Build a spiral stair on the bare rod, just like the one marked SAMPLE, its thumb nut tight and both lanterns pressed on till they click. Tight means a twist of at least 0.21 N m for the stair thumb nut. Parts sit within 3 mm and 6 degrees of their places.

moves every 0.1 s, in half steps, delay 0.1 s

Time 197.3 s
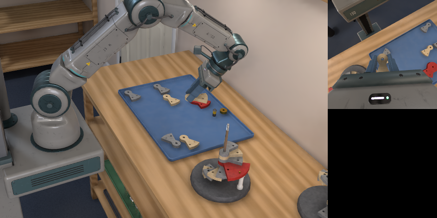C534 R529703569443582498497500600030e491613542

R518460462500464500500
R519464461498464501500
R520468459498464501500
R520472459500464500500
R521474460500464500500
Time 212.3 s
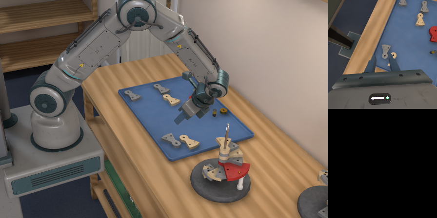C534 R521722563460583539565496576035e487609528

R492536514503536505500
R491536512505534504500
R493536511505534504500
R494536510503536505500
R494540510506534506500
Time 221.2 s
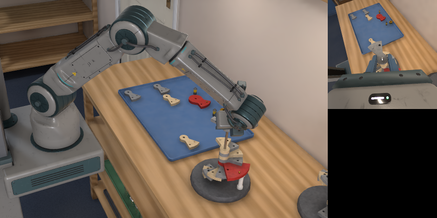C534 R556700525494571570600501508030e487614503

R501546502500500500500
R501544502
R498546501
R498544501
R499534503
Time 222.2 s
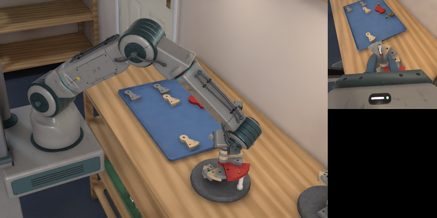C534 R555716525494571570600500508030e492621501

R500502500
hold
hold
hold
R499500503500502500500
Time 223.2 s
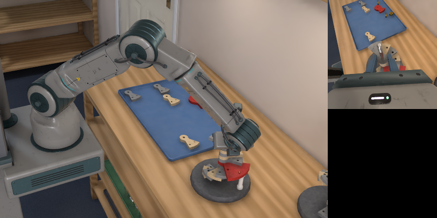C534 R555717525495571570600500507030e492621501

R500504500500500500500
R500504500
R500504500
hold
R500504500
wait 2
R500502500500500500515
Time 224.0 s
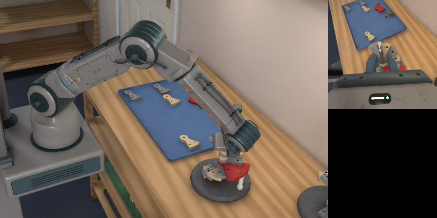C534 R555718525495571571600500507030e493622500

R500500500500500500512
hold
R498498501
R498494501
R500488500
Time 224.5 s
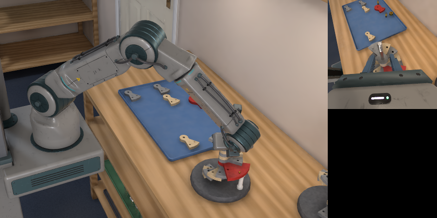C534 R555718525495571571600500507042e492622500

R500486500
R500488500
R500492500
R500496500
R500498500
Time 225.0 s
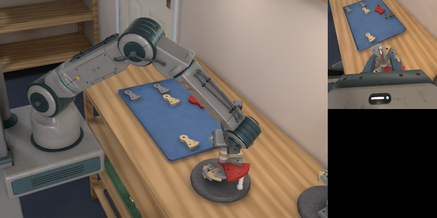C534 R555715525495571571600500507042e491620501

hold
hold
R500476493
R499448487
R501422481
R499412482
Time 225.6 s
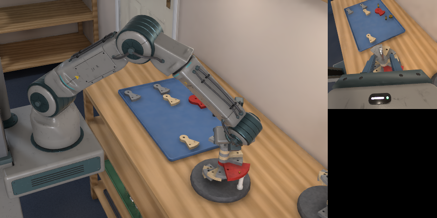C534 R555710524495571571600500507042e489618501

R493418500497498499500
R484432525495492499503
R471462558493488500500
R460492578491486501495e471464537
R454504589490484499500
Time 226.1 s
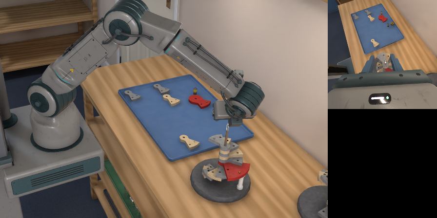C534 R552691527493573568599500511045e482608508

R454504589489484497500
R456508588489484497500
R456516588490484499500
R459532581493482500500
R462546575495482499503
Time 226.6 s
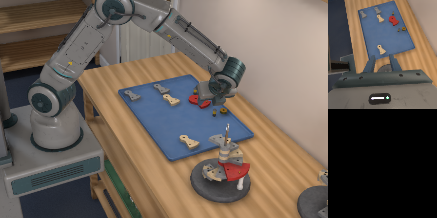C534 R540694551485580559597500526041e475600519

R467560567495482499500
R471570558497482499495
R475582549497484499500
R476590543500484500500
R479592540500484500500
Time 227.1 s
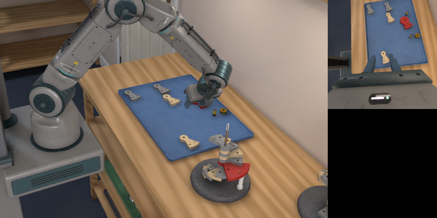C534 R531711568476582552591500541039e481604525

R481590536500486500500e554548506
R484584532500488500500
R486576529499488498500
R493564520499492498500
R498552508
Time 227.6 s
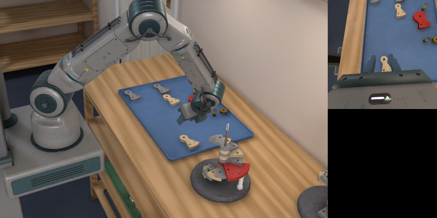C534 R526734577469582549585500553039e495616528

R500534500
R500520500
R501510502
R502508499
hold
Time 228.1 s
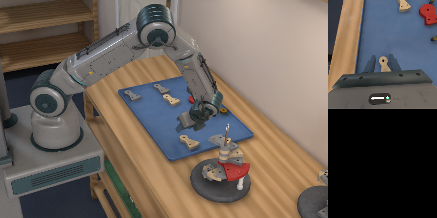C534 R526743579469582548584500554039e500622529

hold
R500500500
hold
hold
R499516503
R499530503
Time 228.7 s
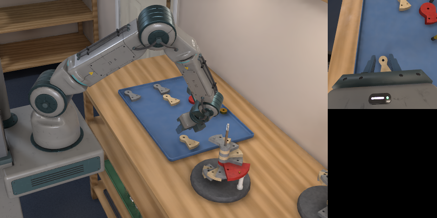C534 R526744578469582548584500554039e500623529

R501536502
R501534502
R500524500
R500516500
hold
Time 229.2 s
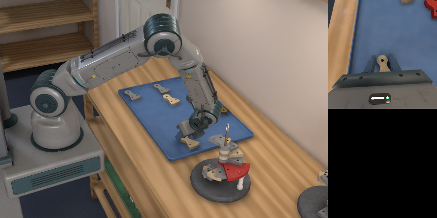C534 R526752579469582548584500554039e504629529

hold
R500500500500500500482
hold
hold
hold
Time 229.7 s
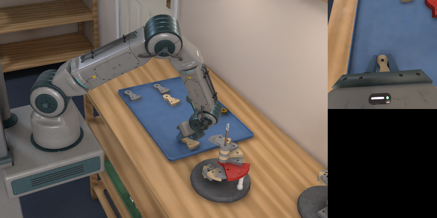C534 R526752579469582548584500554030e505629529

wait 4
R500482500
R499462498500498500500
R498444497500494500500
R498436497500488500500
R502440492500478500500
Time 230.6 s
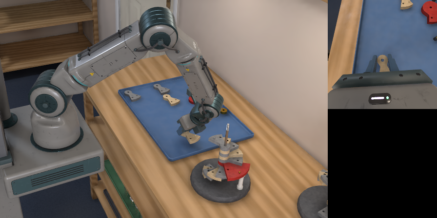C534 R526744578468582547583500556030e501624529

R503450485500468500500
R503456482501464502500
R503460482499464503500
R505460481498462501500
R505460481500462500500
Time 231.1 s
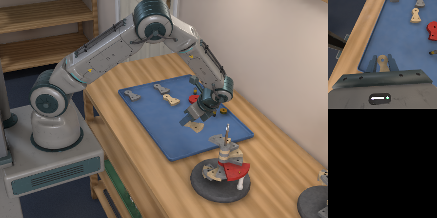C534 R527731574455582536563500578030e498619532

R503460482500464500500
R504460484500464500500
R504460484500462500500e499498503
R504460484500462500500
R506460483500464500500
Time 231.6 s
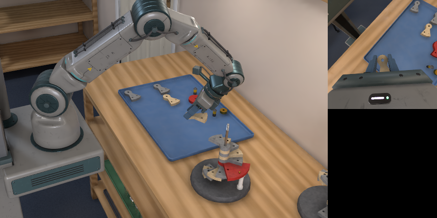C534 R528720569446582518532500595030e496618534

R504458484500464500500
R504458484498462501500
R506460483498462501500
R508462482500464500500
R510462481500464500500
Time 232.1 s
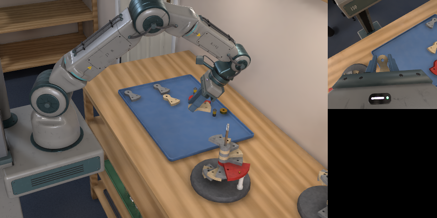C534 R530709564443582499498500600030e495616536

R507464480500462500500
R508466482500462500500
R510466481498464501500
R510468478498464501500
R510472478500464500500
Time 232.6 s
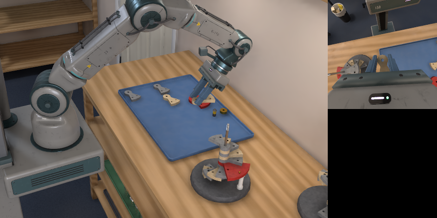C534 R533699559447582479465500594030e493614538

R510474478500462500500
R511476480500462500500
R513476479500464500500
R512478477500464500500
R513480474500462500500
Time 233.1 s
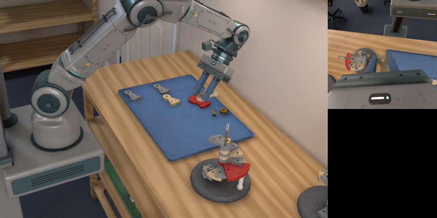C534 R536693553456582463435500576030e490611539

R514482476500462500500
R515484478500464500500e488490491
R517488477500464500500
R516490475499464498500
R514490476499464498500
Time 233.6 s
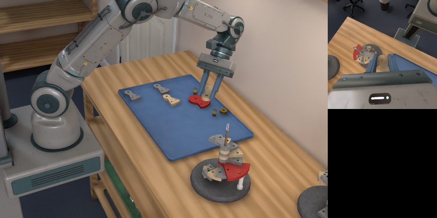C534 R541689546471582451413500550030e486608537

R515492478500462500500
R516494475500462500500
R516496475500464500500
R514496476500464500500
R517498477500464500500
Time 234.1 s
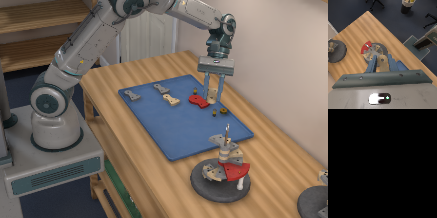C534 R545687540490582444401500517030e481603535

R518500476500464500500
R518502476500462500500
R517502477499462498500
R518500478499464498500
R518500478500464500500e478486478
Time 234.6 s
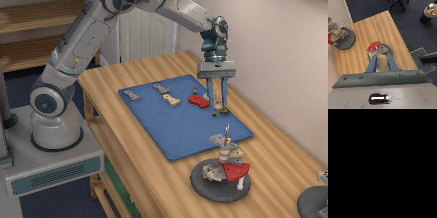C534 R550687534510582443402500483030e475599532

R517502477500464500500
R514504476500462500500
R515502478502462499500
R516500479502464499500
R517502477500464500500
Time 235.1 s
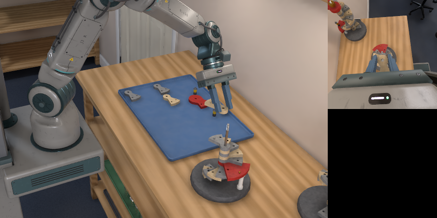C534 R554688528529582450413500450030e468595527

R516502479500464500500
R515502482500464500500
R512514484500468500500
R508526486500476500500
R505526493500486500500
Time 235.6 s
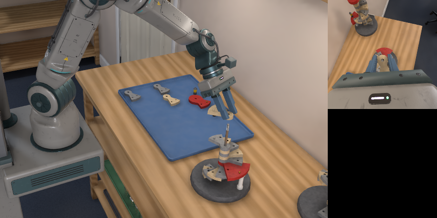C534 R558690523543582461433500426030e463593523

R502518499
R500512500
R500508500
hold
hold
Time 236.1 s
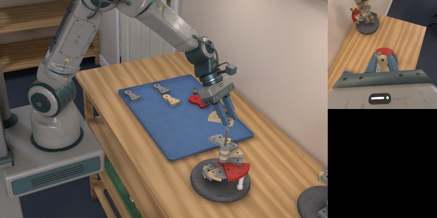C534 R559694522544582463436500423030e465594522

hold
R499500498
R499502498
R499504498
R500508500
R500508500
R500506500
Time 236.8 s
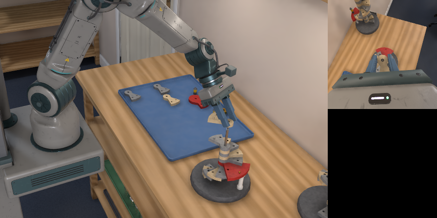C534 R559695522544582463436500423030e465594522

R499504498
hold
hold
R500500500
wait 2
R500506500
R500514500
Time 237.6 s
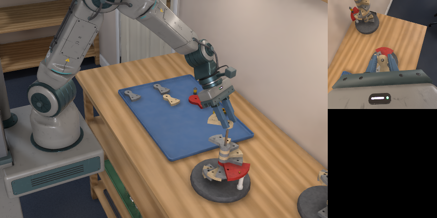C534 R559696522544582463436500423030e466594522

R500520500
R501526502
R501532502
R501540502
R502558499
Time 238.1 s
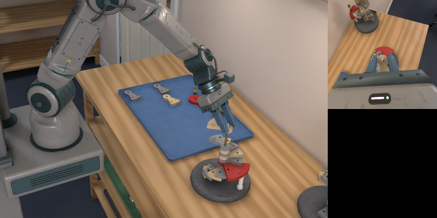C534 R559702522545581463436500423030e469596522

R500548500e532520491
R500534500
R501524497
R500514500
R499508498
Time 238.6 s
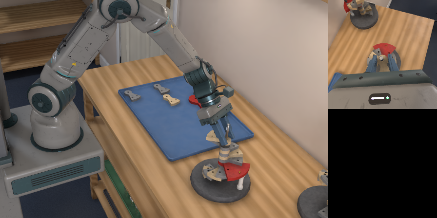C534 R559713522544582463436500423030e476600521

R500504500
hold
hold
hold
R498502501
hold
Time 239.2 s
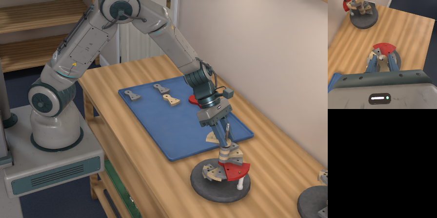C534 R559713522544582463436500423030e477601521

R498504501
R500506500
R500508500
R500506500
R498504501
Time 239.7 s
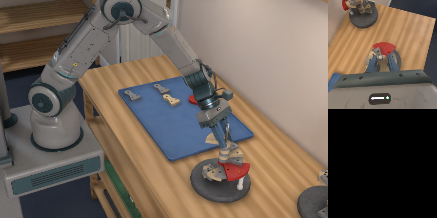C534 R559715522544582463436500423030e478602521

hold
hold
R500502500
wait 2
R498500501500500500514
R498498501500500500512
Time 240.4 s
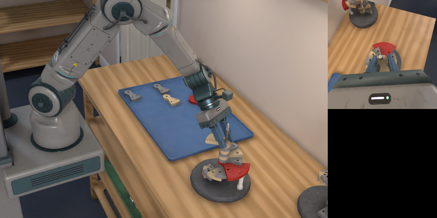C534 R559715522544582463436500423033e478602521

hold
hold
R502494499
R502488499
R500486500
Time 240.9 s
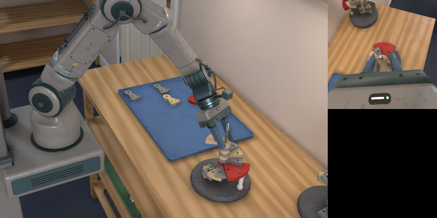C534 R559714522544582463436500423042e477601521

R500488500
R500492500
hold
hold
hold
R486482512
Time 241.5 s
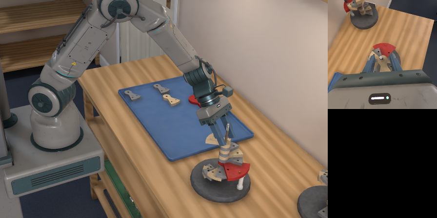C534 R558712522544582463436500423042e476600521

R469464527
R451452544
R448452558501502502500
R453472580
R462494595500504500503
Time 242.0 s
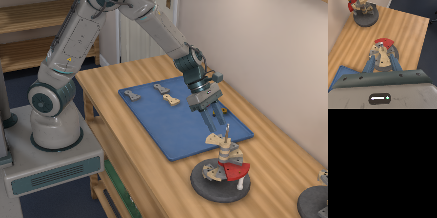C534 R550703531544582463436500424042e466594526

R470508600500504500500
R474512600500504500496e528514528
R472512599
R471510598500504500500
R469510599
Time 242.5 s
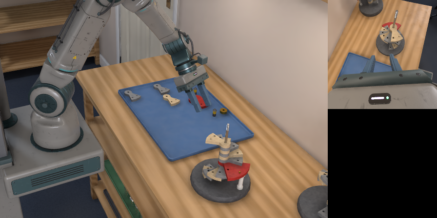C534 R541704557543582462433500426041e469596535

R467514600501504502500
R469516599
R472516599500504500503
R471518598e534534555
R470520596500502500495
